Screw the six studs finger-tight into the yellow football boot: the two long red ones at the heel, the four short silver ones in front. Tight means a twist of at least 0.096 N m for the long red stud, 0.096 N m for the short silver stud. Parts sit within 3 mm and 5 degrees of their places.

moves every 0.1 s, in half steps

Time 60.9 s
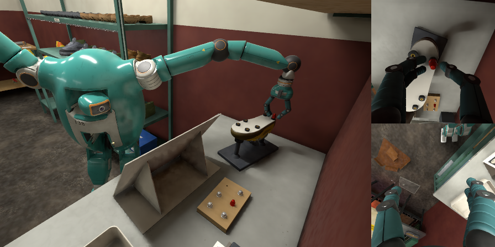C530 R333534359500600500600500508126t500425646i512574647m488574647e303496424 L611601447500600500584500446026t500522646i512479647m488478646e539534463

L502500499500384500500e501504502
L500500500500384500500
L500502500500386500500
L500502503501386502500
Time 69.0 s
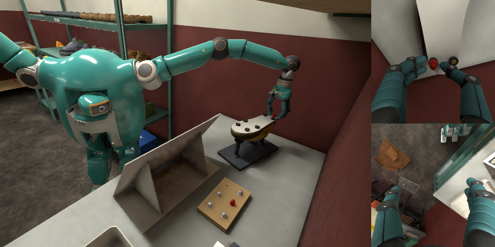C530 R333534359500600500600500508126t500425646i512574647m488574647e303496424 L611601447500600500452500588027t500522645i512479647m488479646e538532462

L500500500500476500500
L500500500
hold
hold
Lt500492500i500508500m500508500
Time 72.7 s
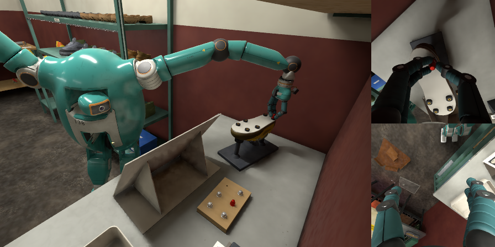C530 R333534359500600500600500508126t500425646i512574647m488574647e303496424 L611601447500600501514501401005t500513644i512491645m488490645e539534463

L498500501499600498500e500500513
L498500501499602498500
L500498500500602500500
L501498502500602500500
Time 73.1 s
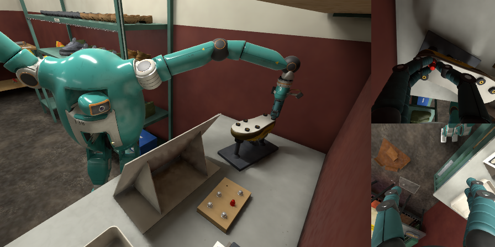C530 R333534359500600500600500508126t500425646i512574647m488574647e303496424 L611601447501600501441501419005t500513644i512491645m488490645e538534464

L501498502500602500500
L503498500500602500500
L503498500500600500500
L503498500500578500500
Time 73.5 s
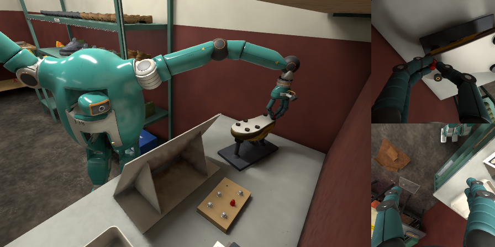C530 R333534359500600500600500508126t500425646i512574647m488574647e303496424 L611601447501600500403501474005t500513644i512491645m488490645e538534465

L503498500500538500500
hold
hold
L500500500500500500500
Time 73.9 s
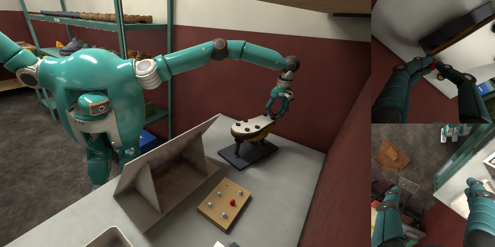C530 R333534359500600500600500508126t500425646i512574647m488574647e303496424 L611601447501600500400501491005t500513644i512491645m488490645e538534465

hold
hold
hold
L500498500500494500500t500482492i500512494m500512495
L501498502500486500500t500492497i500505498m500505498
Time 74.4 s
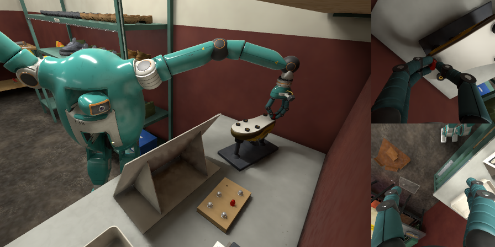C530 R333534359500600500600500508126t500425646i512574647m488574647e303496424 L611601447501600500401501490005t500513644i512491645m488490645e538533465

L501498502500468500500t500501500i500499500m500499500
L501498502500444500500t500502500i500498500m500498500
L503498500500422500500t500503500i500496500m500497500
L502498499500406500500t500503500i500495500m500496500
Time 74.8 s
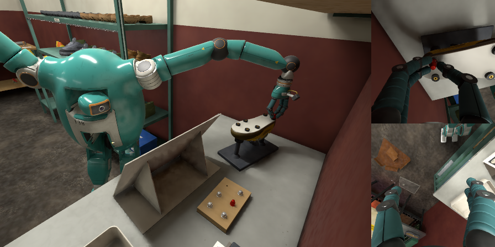C530 R333534359500600500600500508126t500425646i512574647m488574647e303496424 L611601447501600500409501459009t500516645i512490645m488488646e538533465

L500500500498400501500t500506500i500490501m500493501
L499500498498398501500t500507500m500493501
L500500497500398500500m500494501
L499500498501400502500t500501500
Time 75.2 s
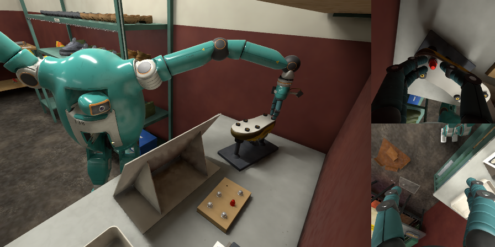C530 R333534359500600500600500508126t500425646i512574647m488574647e303496424 L611601447501600500471501404025t500523645i512481646m488481646e538533463

L499500498500400500500i500498500
L500500500500398500500
L500500500500398500500
L500502500500398500500
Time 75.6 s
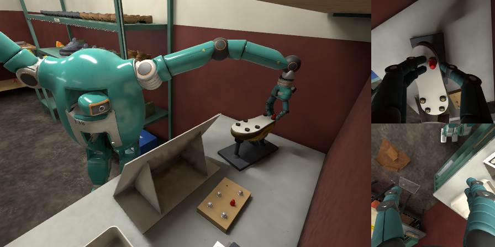C530 R333534359500600500600500508126t500425646i512574647m488574647e303496424 L611601447500600501547501411026t500522645i512479646m488479647e538533462

L500502500500398500500
L500500500500398500500
L500500500500398500500
L501500502500404500500e501506502
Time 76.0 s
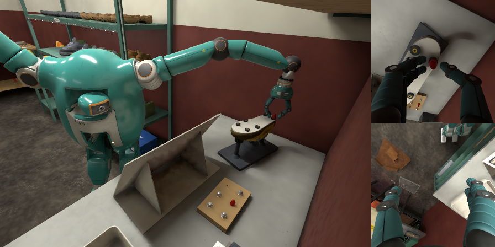C530 R333534359500600500600500508126t500425646i512574647m488574647e303496424 L611601447500600500595500470026t500522645i512479646m488479647e538533462

L500500500500426500500
L499500498500452500500
L500500500500476500500
hold
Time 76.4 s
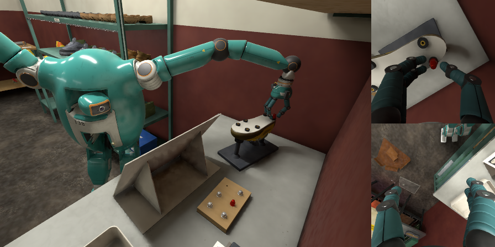C530 R333534359500600500600500508126t500425646i512574647m488574647e303496424 L611601447500600500600500510026t500522645i512479646m488479647e538533462

hold
hold
L500500503t500493501i500507501m500505500
Lt500490501i500511501
L500500503i500510500m500505500
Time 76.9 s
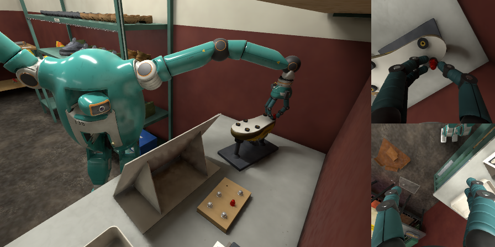C530 R333534359500600500600500508126t500425646i512574647m488574647e303496424 L611601447500600500600500510015t500516646i512485647m488483647e538533462

L498502501500504500500t500497500m500505500
L498502501500520500500t500501499m500505500
L498500501500540500500t500495498i500502499m500501499
L499500498500566500500t500490496i500505498m500503498
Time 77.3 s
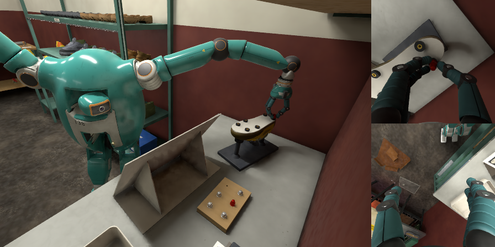C530 R333534359500600500600500508126t500425646i512574647m488574647e303496424 L611601447500600500600500494011t500516646i512489646m488487647e538533462

L499500498500586500500t500484494i500509497m500507497
L497500497501596502500t500478490i500513494m500512495
L496498498501598502500t500477489i500512495m500513495
L496498498500598500500t500479490i500507497m500512495
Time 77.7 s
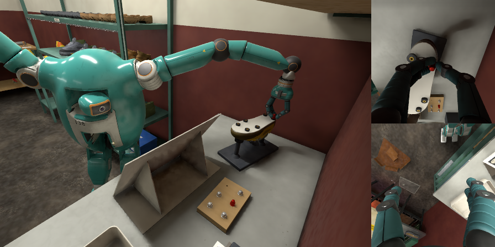C530 R334534359500600500600500508126t500425646i512574647m488574647e303496424 L612601447500600501566500425003t500513645i512498643m488488646e539533462

L494498499500598500500t500482491i500502499m500511495
L494498502501598502500t500484493i500499501m500509497
L493498504501598502500t500486493i500498501m500509496
L494498505500598500500t500487494i500498501
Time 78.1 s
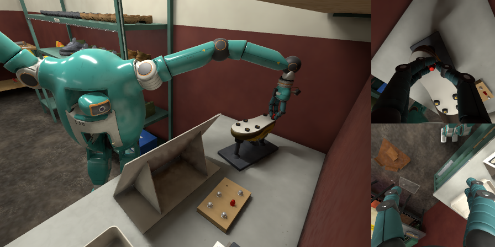C530 R333534359500600500600500508126t500425646i512574647m488574647e303496424 L611601446501600501497501400004t500513645i512496644m488488646e538533462

L495498507500596500500t500487495i500498501m500508497
L495498507501598502500t500488495i500498501e500504510
L498498507501598502500
L499500508500596500500t500489495
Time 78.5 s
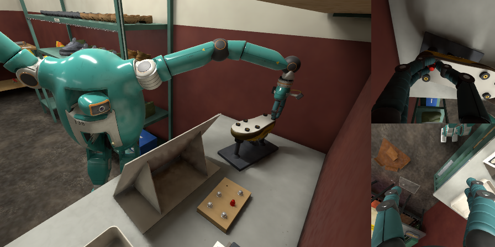C530 R333534359500600500600500508126t500425646i512574647m488574647e303496424 L611601446500600500437500422004t500512646i512496644m488487646e538534464

L500500510502596499500i500498501m500507497
L502500509502598499500t500490496i500497501
L502500509502590499500
L504498507500556500500
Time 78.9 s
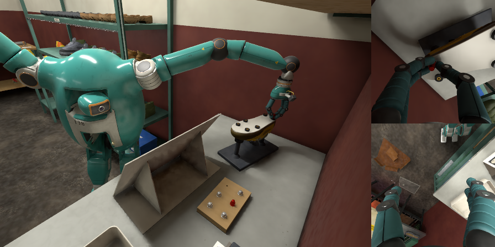C530 R333534359500600500600500508126t500425646i512574647m488574647e303496424 L610601446501600499401500483004t500513646i512495644m488487646e538533465

L504498507500520500500
hold
hold
L501500502500500500500
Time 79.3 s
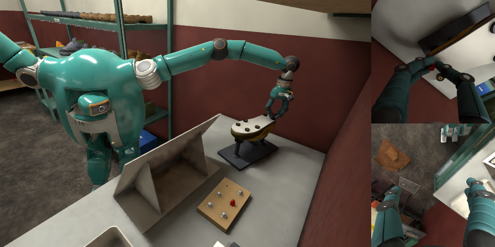C530 R333534359500600500600500508126t500425646i512574647m488574647e303496424 L610601447500600499400500493004t500513646i512495644m488487646e538534465

hold
L501500502
hold
L500500500500500500500m500509497
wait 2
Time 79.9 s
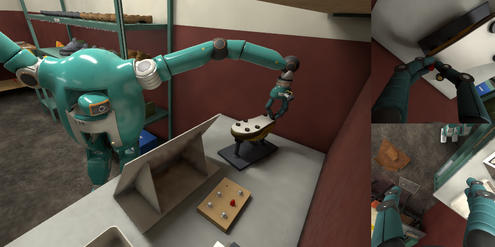C530 R333534359500600500600500508126t500425646i512574647m488574647e303496424 L610601446500600499400500493004t500512645i512494644m488486646e538533465

hold
Lt500491496i500498501m500509496
L504500505500494500500t500496498i500499500m500504498
L506498508502486499500t500501500i500499500m500499500
L505498506502466499500t500501500i500498500m500498500
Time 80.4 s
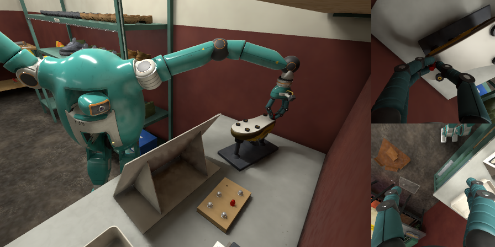C530 R333534359500600500600500508126t500425646i512574647m488574647e303496424 L610601447500600499401500485006t500514646i512495644m488486646e538533465

L505500506502444499500t500502500i500496501m500496501
L502500506502422499500t500502499i500494501m500495500
L502498506500404500500t500508499i500486502m500492500
L501498504500398500500t500508499i500482503m500495500
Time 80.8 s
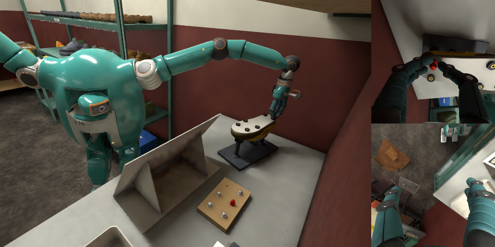C530 R333534359500600500600500508126t500425646i512574647m488574647e303496424 L611601447501600500429501430018t500519646i512488645m488480646e538533464

L500500503501398502500t500508500i500481503
L500502500500398500500t500502500i500492502
L502502499500398500500t500499500i500499500
L500500500500398500500i500503500
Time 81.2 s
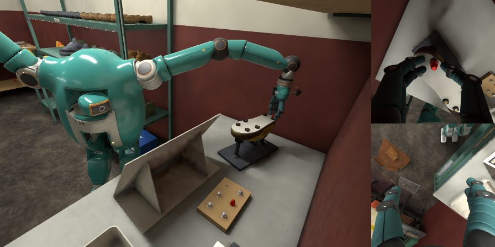C530 R333534359500600500600500508126t500425646i512574647m488574647e303496424 L611601447500600501499501400028t500523645i512477647m488479646e538533463

L499500498500398500500
L500500500500398500500
L500502500500398500500
L499502498500400500500
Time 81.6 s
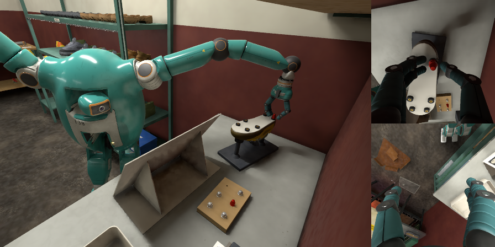C530 R333534359500600500600500508126t500425646i512574647m488574647e303496424 L611601447500600501570501428027t500523645i512479647m488479646e538533462

L500500500500400500500
L500500500500398500500
L500500500500402500500
L500500500500426500500
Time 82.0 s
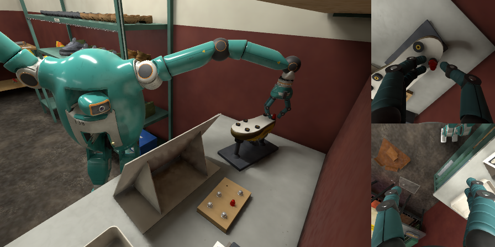C530 R333534359500600500600500508126t500425646i512574647m488574647e303496424 L611601447500600501600500493027t500523645i512479647m488479646e539533461

L499500498500454500500e501504507
L499500498500478500500
hold
L500500503500498500500
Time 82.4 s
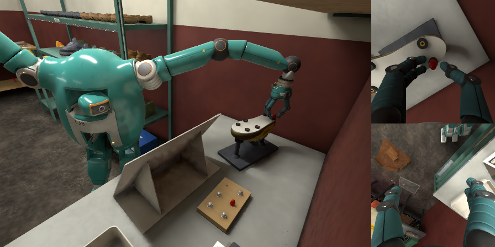C530 R333534359500600500600500508126t500425646i512574647m488574647e303496424 L611601447499600500600500508027t500523645i512479647m488479646e539533462

hold
hold
Lt500496500i500504500m500503500
Lt500489500i500511500m500511500
Lt500498499i500502499m500501500
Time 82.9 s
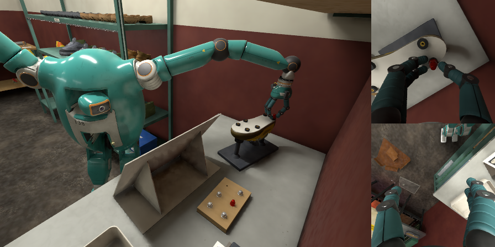C530 R333534359500600500600500508126t500425646i512574647m488574647e303496424 L611601447499600500600501509016t500517646i512484647m488484646e539533462

Lt500491497i500507498m500507498
Lt500501500i500504500m500504500
Lt500502501i500503501m500503501
Li500503501m500502501
Lt500497499i500502499
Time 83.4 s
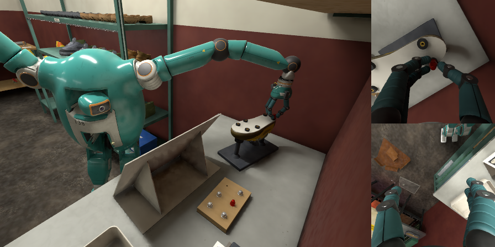C530 R333534359500600500600500508126t500425646i512574647m488574647e303496424 L611601447499600500600501509013t500518645i512489647m488487646e539533462

Lt500487495i500508496m500508496
Lt500497500i500501500m500502500
Lt500496499i500503500m500503499
Lt500488495i500508497m500509497
Lt500480490i500515493m500516493
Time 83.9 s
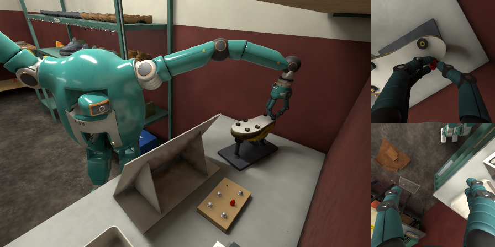C530 R333534359500600500600500508126t500425646i512574647m488574647e303496424 L611601447500600500600500509007t500515645i512492646m488490646e539533462

Lt500479489
L500500500500504500500t500479489i500515493m500515493
L499500498500520500500
L499500498500540500500t500480490
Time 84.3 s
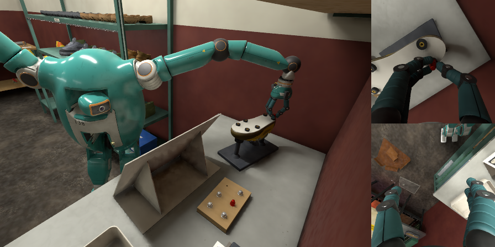C530 R333534359500600500600500508126t500425646i512574647m488574647e303496424 L611601447499600500600501505005t500514644i512492645m488491645e539533462

L499500498500558500500
L499498498500570500500
L499498498500568500500
L499498498499562498500
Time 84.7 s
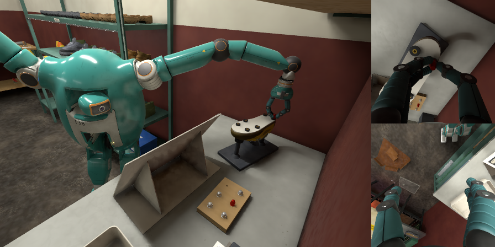C530 R333534359500600500600500508126t500425646i512574647m488574647e303496424 L611601447499600501592501461005t500514644i512492645m488491645e539534462

L499498498499560498500
L499498498500560500500
L499498498498558501500
L499498498497558500500
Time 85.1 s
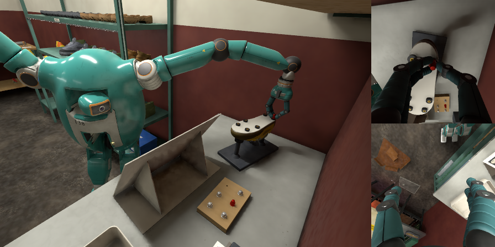C530 R333534359500600500600500508126t500425646i512574647m488574647e303496424 L611601447500600501561501421005t500514644i512492645m488491645e539534462

L497500500499558498500
L497500500500558500500
L497498500500558500500
L498498501498558501500
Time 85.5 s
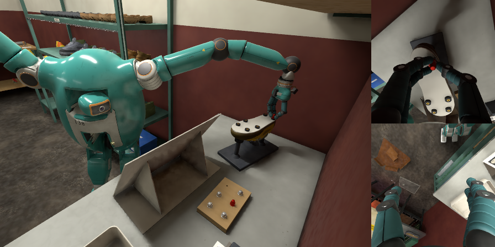C530 R333534359500600500600500508126t500425646i512574647m488574647e303496424 L611601447501600501522501402005t500514644i512492645m488491645e538533463

L498498501498558501500
L498498501500558500500
L498498501500558500500
L498498501498558501500
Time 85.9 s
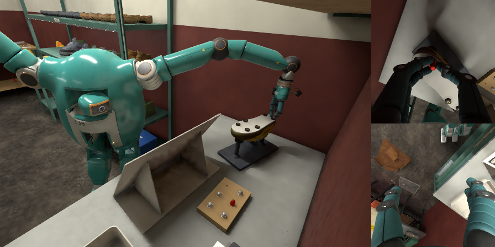C530 R333534359500600500600500508126t500425646i512574647m488574647e303496424 L611601447501600501477501403005t500514644i512492645m488491645e538533463

L498498501498558501500
L498498501500556500500
L498498501500556500500
L497498500500558500500
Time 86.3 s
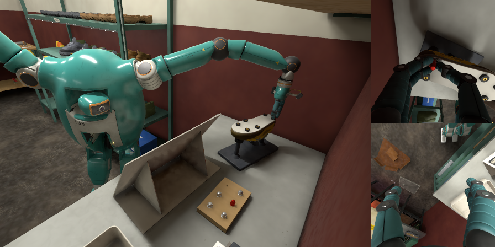C530 R333534359500600500600500508126t500425646i512574647m488574647e303496424 L611601447501600501438501422005t500514644i512492645m488491645e538533463

L498498501498558501500
L498498501498558501500i500516492m500514494
L498498501500558500500
L500498500500554500500e501506507
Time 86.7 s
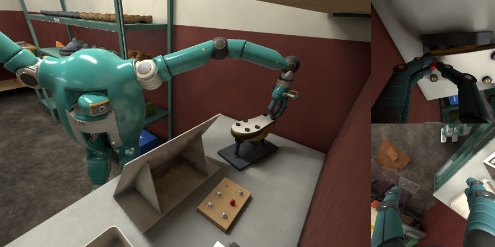C530 R333534359500600500600500508126t500425646i512574647m488574647e303496424 L611601447501600500413501451005t500514644i512492646m488491646e538532464

L500498500500540500500
L500498500498528501500
L500500500500498500500
hold
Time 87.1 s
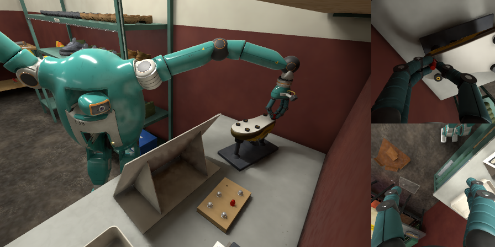C530 R333534359500600500600500508126t500425646i512574647m488574647e303496424 L611601447501600500403501475005t500514644i512491646m488491646e538533465

hold
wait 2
L500496500t500482491i500515492m500513494
L500492500t500492497i500507497m500506498
L501480502t500501500i500499500m500499500
